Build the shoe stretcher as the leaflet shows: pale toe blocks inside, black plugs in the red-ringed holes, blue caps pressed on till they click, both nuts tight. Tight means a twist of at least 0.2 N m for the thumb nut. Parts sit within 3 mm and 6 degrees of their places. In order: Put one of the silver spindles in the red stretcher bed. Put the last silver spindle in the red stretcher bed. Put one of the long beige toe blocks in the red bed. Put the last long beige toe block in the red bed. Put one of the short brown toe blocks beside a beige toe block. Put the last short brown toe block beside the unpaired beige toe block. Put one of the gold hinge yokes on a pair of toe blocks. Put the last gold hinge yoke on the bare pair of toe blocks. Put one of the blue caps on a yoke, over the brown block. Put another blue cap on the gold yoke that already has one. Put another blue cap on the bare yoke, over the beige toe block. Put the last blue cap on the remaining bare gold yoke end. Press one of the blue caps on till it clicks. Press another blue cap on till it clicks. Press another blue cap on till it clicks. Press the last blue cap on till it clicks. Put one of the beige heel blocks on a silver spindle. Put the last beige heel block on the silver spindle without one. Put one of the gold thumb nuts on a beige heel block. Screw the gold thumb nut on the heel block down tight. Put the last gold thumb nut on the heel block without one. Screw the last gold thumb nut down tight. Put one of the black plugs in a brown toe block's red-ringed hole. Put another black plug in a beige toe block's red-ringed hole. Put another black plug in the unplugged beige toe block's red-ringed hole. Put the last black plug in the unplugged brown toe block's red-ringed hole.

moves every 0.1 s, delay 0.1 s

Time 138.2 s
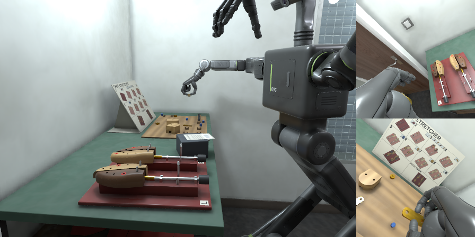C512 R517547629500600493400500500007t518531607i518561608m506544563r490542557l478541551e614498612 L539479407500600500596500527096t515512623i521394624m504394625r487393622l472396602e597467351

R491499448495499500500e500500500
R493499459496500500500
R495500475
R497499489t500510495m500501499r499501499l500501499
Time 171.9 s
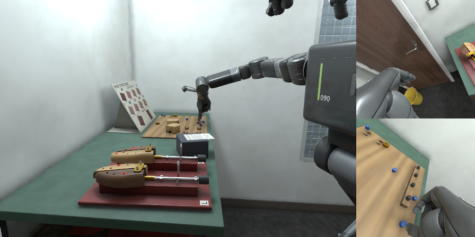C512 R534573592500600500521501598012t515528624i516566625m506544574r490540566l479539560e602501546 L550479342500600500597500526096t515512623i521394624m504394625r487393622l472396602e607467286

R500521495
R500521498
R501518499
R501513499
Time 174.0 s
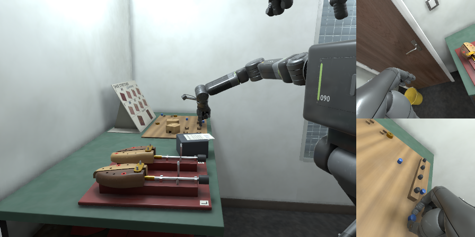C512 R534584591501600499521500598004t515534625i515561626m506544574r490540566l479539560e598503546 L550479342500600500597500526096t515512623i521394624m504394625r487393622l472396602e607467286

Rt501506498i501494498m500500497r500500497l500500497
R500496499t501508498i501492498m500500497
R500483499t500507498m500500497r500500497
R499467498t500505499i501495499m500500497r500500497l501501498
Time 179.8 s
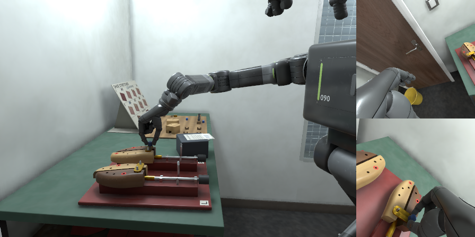C512 R476564445500600503400499506003t516534624i516560625m507544566r490542558l478541553e546516508 L549479342500600500597500526096t515512623i521394624m504394625r487393622l472396602e607466286

R501500501
R502500501
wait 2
Rt499506498l500500499
Rt500503499i501497499
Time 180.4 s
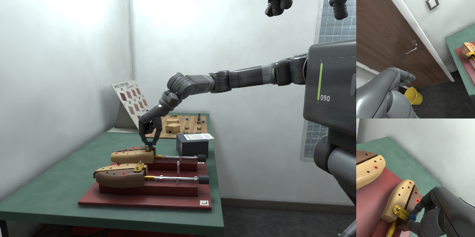C512 R476564445499600503400499506002t516535624i516560625m507544566r490542558l478540553e546516508 L549479342500600500597500526096t515512623i521394624m504394625r487393622l472396602e607466286

Rt500499500i500501500l500500501
Rl500500501
Rt500498500i499501500
Rt500497500i499502500
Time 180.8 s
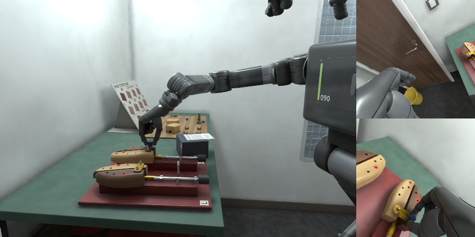C512 R477564445500600503400499506004t516534624i516562626m507544566r490542558l478540554e546516508 L549479342500600500597500526096t515512623i521394624m504394625r487393622l472396602e607466286

Rt500496500i499503500
Rt500495500i500505500m500499503r500499503l500500502
Ri500503500m500498504r500498503l500500503
Rm500498504r500497504
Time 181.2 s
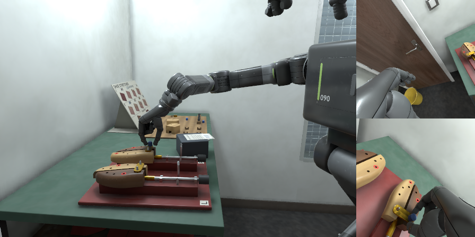C512 R477565445500600503400500506009t515530624i515565626m507544566r490542559l478540554e546516508 L549479342500600500597500526096t515512623i521394624m504394625r487393622l472396602e607466286

Rm500499503r500498503
R502490503500501500500r500500502l501500502e500492503
R504476507500502500500m500500502r500501503l501499503
R509470521500506501500
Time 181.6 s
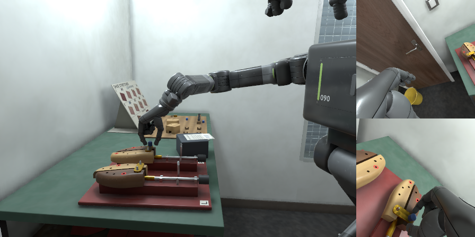C512 R477564445500600503400500506011t515528624i515566626m507542571r490539563l478540557e546515509 L549479342500600500597500526096t515512623i521394624m504394625r487393622l472396602e607466286

R516476538500510501500m499501502
R521487552500515500500
R522495557499516500500r500500501
R522500557499517500500m500501501
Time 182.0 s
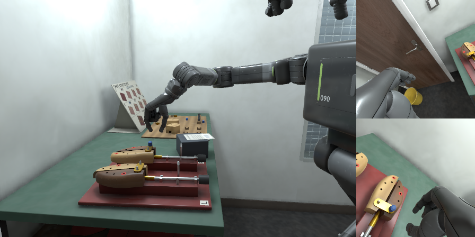C512 R482555458499600503402499519012t515528624i515566626m506542573r490540565l479539559e552511518 L549479341500600500597500526096t515512623i521394624m504394625r487393622l472396602e607466286

R522502556500516500500m500501501e532493530
R523502555500517499500m500501501
R523501556500517499500
R523502556500517499500
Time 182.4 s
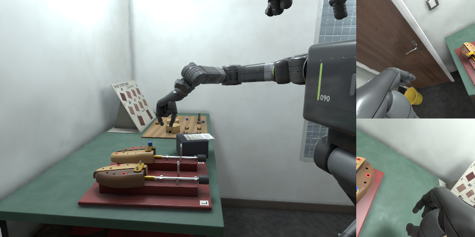C512 R490555481499600502409499541012t515528624i515566626m506543573r490540566l479539559e565509530 L549479342500600500597500526096t515512623i521394624m504394625r487393622l472396602e607466286

R522501555500516500500
R522501557500517500500
R522501556500517500500
R522502556500517500500
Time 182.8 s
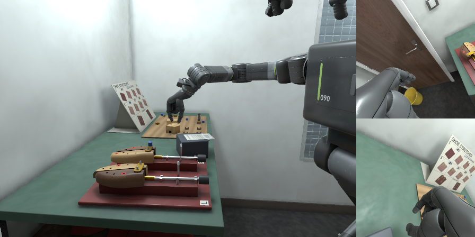C512 R498556503500600501420499560012t515528624i515566626m506543574r490540566l479539559e579507539 L549479342500600500597500526096t515512623i521394624m504394625r487393622l472396602e607466286

R522502555500516500500
R522501556500516500500
R522501556500517500500
R522501555500517500500
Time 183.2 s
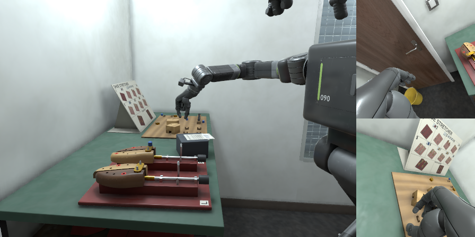C512 R507558526500600501436500577012t515528624i515566626m506543574r490540566l479539559e593503544 L550479342500600500597500526096t515512623i521394624m504394625r487393622l472396602e607466286

R522502556500517500500
R522501555500516500500
R522501555500516500500
R522501554500517500500
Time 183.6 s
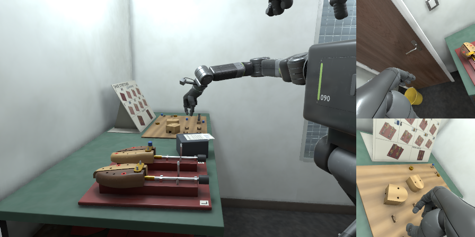C512 R516559548500600500455500589012t515528624i515566626m506543574r490540566l479539559e603500547 L550479342500600500597500526096t515512623i521394624m504394625r487393622l472396602e607466286

R521501555501517500500e514499502
R521502555501517500500
R521501555500517500500
R522501554500517500500
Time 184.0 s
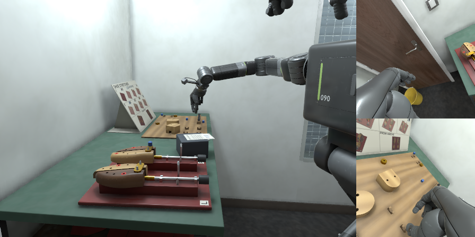C512 R524560570500600500477500597012t515528624i515566626m506543574r490540566l479539559e608498547 L550479342500600500597500526096t515512623i521394624m504394625r487393622l472396602e607466286

R522501555500517500500
R522502555501516500500
R521503554501516500500
R520510552501516500500
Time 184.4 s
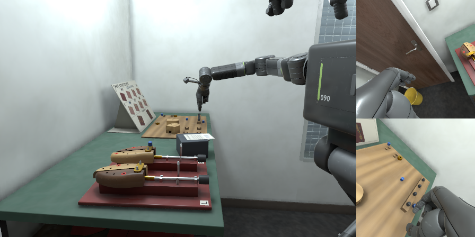C512 R533561593500600499500501600012t515528624i515566626m506543574r490540566l479539559e608498547 L550479342500600500597500526096t515512623i521394624m504394625r487393622l472396602e607466286

R519519549501515500500
R514526536501511500500
R508527520501506500500
R502520507
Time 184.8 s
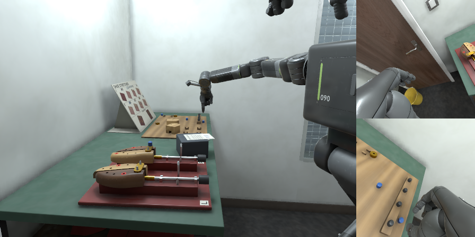C512 R540568612500600499519501598012t515528624i515566626m506543574r490540566l479539559e601501546 L550479342500600500597500526096t515512623i521394624m504394625r487393622l472396602e607466286

R500510501501501500500
hold
hold
hold
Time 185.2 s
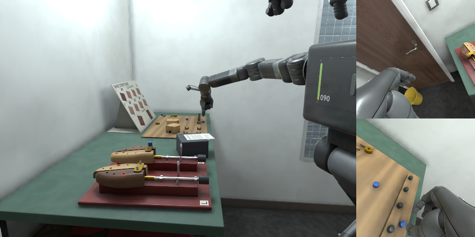C512 R541573614500600500522500598012t515528624i515566626m506543574r490540566l479539559e598503546 L550479342500600500597500526096t515512623i521394624m504394625r487393622l472396602e607467286

hold
hold
R499498498
R498498497
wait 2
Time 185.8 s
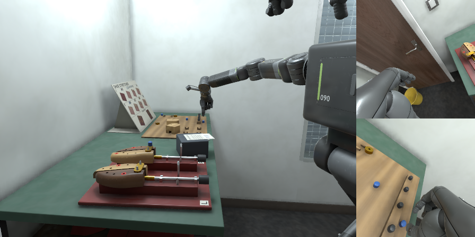C512 R540573614500600500522500598012t515528624i515566626m506543574r490540566l479539559e598503546 L550479342500600500597500526096t515512623i521394624m504394625r487393622l472396602e607466286

hold
R500507497
R500514496500500499500
R500520496
R500520498
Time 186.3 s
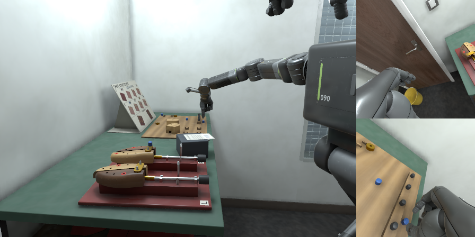C512 R540577613500600500522500598012t515528624i515566626m506543574r490540566l479539559e598503546 L550479342500600500597500526096t515512623i521394624m504394625r487393622l472396602e607466286

R500517498
R500512499
R500505499
hold
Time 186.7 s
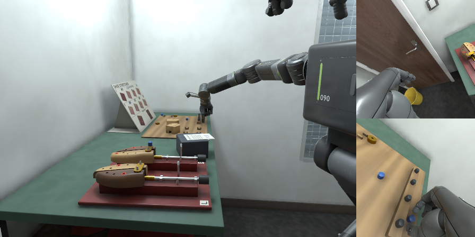C512 R540584613500600500522500598012t515528624i515566626m506543574r490540566l479539559e595505545 L550479342500600500597500526096t515512623i521394624m504394625r487393622l472396602e607466286

hold
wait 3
Rt499504500i500494500
hold
Rt500504500i501493499
